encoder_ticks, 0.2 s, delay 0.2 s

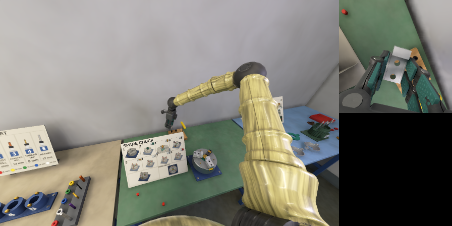R joints 119 40 32 92 117 46 -8, 823 -333 191, 11 9 -99, 64 -77 0, 33. Torso joints 786. Base. Camera 131 -36 832, 76 -33 -57, -40 -92 0
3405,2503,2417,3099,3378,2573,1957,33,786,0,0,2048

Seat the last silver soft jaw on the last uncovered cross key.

3479,2667,2396,3209,3321,2647,1629,24,786,0,0,2048
